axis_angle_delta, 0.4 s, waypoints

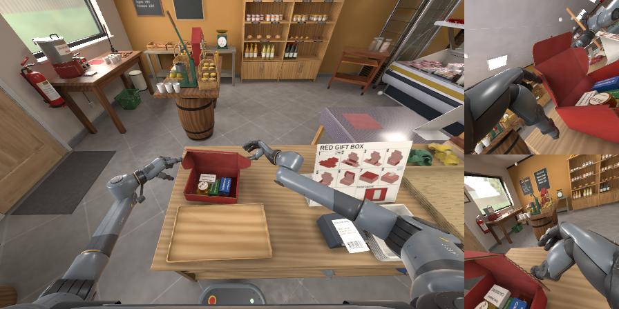R 649 -68 998, 14 82 -56, 99 -7 14, 48, tips 16 15 123, 26 79 125, 6 80 124, -16 80 121. L 590 260 955, 50 -55 -67, -45 50 -74, 71, tips 17 13 122, 29 -106 123, 6 -44 75, -13 -40 66. Base. Head 0 46. Camera 131 0 1522, 70 0 -72, 0 -100 0

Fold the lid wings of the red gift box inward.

right position: -1.2 2.6 0.2; rotation: -0.12 0.03 0.99 13.8; gripper: 5.0; thumb: 0.0 -0.2 0.1; index: 0.0 0.0 0.0; middle: 0.0 -0.1 0.0; ring: 0.0 0.0 0.0
left position: -0.3 -0.5 -0.2; rotation: 0.65 -0.04 -0.75 0.1; gripper: 7.1; thumb: 0.0 0.0 0.0; index: 0.0 0.0 0.0; middle: 0.0 0.0 0.0; ring: 0.0 0.0 0.0
base: 0.0 0.0 0.0
